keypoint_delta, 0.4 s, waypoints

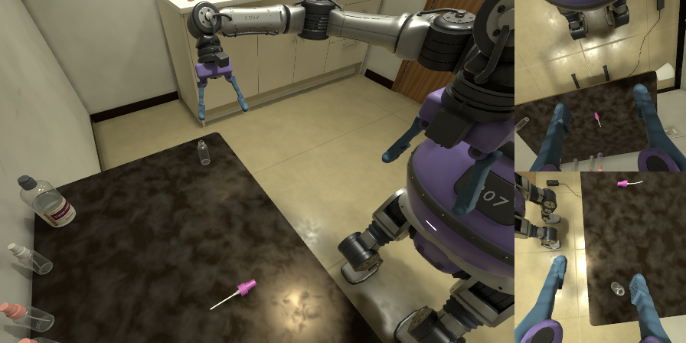R -95 369 568, 17 88 -45, -97 7 -22, 100. L 239 274 243, 0 100 0, 51 0 -86, 100. Camera 578, -1 73 69, 100 1 0

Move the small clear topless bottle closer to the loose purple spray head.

R461497476491508502488528579 L500500500
